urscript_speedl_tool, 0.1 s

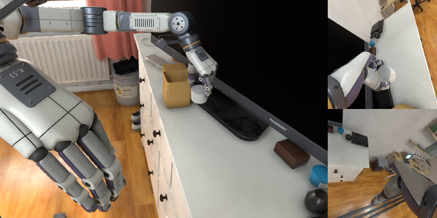R -102 248 208, 0 100 0, 93 0 -38, 96, tips 15 -12 123, 21 106 124, 4 106 125, -13 107 122, -28 104 102. L 134 476 741, 7 100 7, -64 -1 76, 36, tips 15 -11 125, 15 -79 125, 6 -45 63, -10 -42 56, -22 -41 51. Camera 634, 2 60 80, 100 -3 0

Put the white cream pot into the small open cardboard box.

speedl(in_tool([0.000, 0.000, 0.000, 0.00, 0.00, 0.00]), a=5) # right
rq_move(0) # right
set_thumb([0.000, 0.000, 0.000]) # right
set_index([0.000, 0.000, 0.000]) # right
set_middle([0.000, 0.000, 0.000]) # right
set_ring([0.000, 0.000, 0.000]) # right
set_little([0.000, 0.000, 0.000]) # right
speedl(in_tool([-0.081, 0.178, -0.062, -0.08, -0.15, -0.49]), a=5) # left
rq_move(198) # left
set_thumb([0.000, 0.000, 0.000]) # left
set_index([0.000, 0.000, 0.000]) # left
set_middle([0.000, 0.000, 0.000]) # left
set_ring([0.000, 0.000, 0.000]) # left
set_little([0.000, 0.000, 0.000]) # left
